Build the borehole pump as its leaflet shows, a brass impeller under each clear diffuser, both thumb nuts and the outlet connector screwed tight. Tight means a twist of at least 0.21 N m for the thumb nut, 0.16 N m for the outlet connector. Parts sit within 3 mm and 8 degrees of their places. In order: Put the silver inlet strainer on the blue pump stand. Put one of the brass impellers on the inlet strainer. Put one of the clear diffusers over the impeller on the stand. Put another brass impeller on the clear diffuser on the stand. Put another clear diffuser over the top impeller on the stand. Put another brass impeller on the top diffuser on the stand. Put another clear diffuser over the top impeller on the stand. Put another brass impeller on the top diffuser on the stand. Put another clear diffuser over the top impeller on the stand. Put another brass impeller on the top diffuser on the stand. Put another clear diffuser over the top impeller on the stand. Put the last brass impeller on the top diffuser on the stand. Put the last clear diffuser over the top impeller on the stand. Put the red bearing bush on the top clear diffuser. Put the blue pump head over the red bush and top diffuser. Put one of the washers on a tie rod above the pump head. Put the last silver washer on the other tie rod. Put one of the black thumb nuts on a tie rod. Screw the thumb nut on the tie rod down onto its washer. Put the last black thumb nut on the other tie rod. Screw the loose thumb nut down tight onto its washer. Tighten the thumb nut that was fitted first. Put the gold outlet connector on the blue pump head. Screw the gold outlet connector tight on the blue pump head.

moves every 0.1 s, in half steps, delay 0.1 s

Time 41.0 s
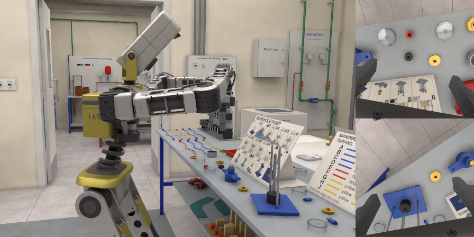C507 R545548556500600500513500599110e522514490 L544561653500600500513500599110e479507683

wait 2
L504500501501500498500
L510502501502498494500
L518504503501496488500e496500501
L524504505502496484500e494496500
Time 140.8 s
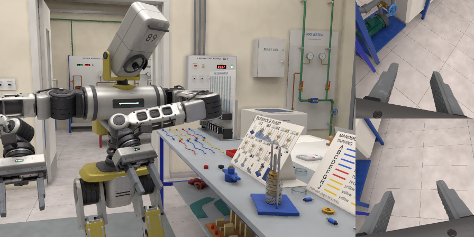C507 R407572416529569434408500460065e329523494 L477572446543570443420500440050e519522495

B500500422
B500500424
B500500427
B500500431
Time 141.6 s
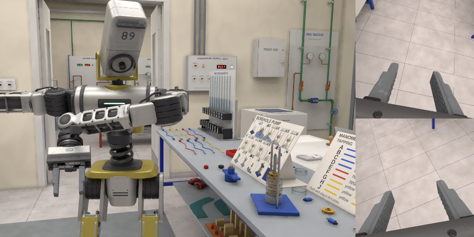C507 R351572445499569428400500502065e313523547 L426572442515570430402500479050e487522470

L503500499 B500500455
R501500498 B500500460
B500500466
B500500472
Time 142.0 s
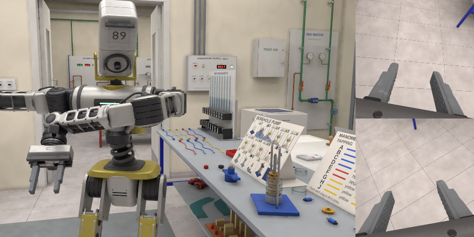C507 R337572458489569429401500516065e313523563 L411572445506570428400500492050e476522465

B500500479
R502500498 B500500485
L502500500 B500500492
B498500497
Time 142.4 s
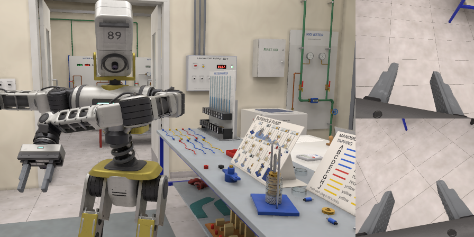C507 R331572464485569430402500521065e313523569 L405572447501570428400500498050e471522463

B489500499
B475500499
B461500499
B450500499
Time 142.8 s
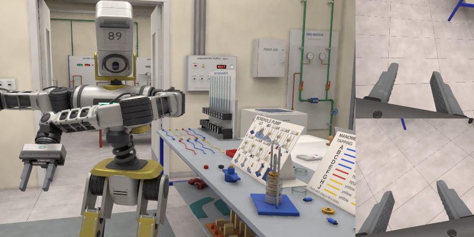C507 R332572471485570430402500522065e315523579 L406573454501570428400500499050e473522473

B443500498
B440500498
B442500498
B449500498
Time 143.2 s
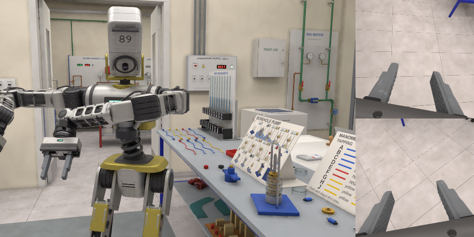C507 R337572497484569430403500522065e321523605 L411572479501570428400500499050e478522497

B459500498
B471500499
B485500500
B496500502
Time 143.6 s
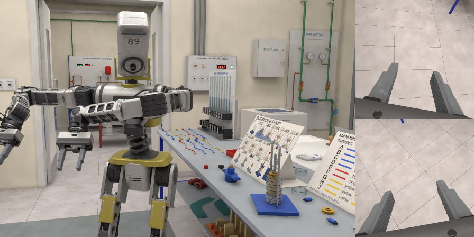C507 R341572513484569430403500523065e324523619 L414572496500569428400500499050e481522511

B501500508
B502500517
B501500525
R502500498 L502500498 B499500533
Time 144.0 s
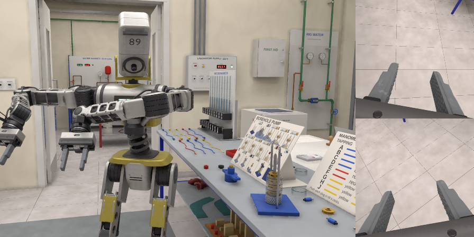C507 R344572509486569429402500519065e323523612 L418572494503570428400500496050e485522511

B499500540
B499500547
R501500498500498500500 B500500554
B500500560
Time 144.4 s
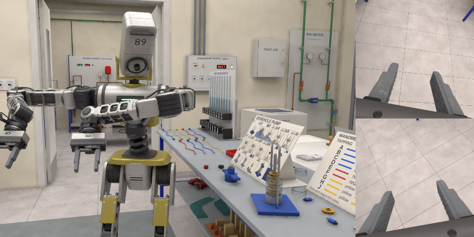C507 R357572495496570428400500506065e324523593 L433572490512570429401500483050e498522517

B500500566
B500500570
R502500501 L502500501 B500500574
L502500501500498500500 B500500577
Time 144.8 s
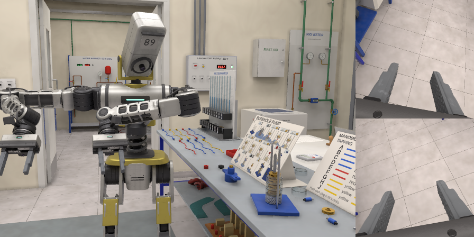C507 R382572478511570429401500485065e329523566 L457572488526570433407500463050e516522528

B500500580
B500500582
B500500582
B500500581
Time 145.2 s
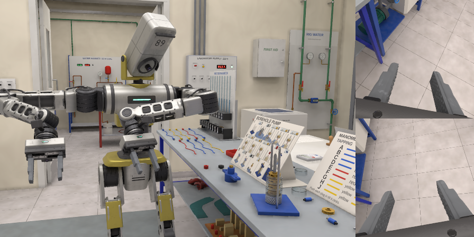C507 R415572464528570434408500461065e343523536 L486572493542570442419500441050e533522546

R500498500 B500500581
B500500579
B500500576
R500500500 B500500572
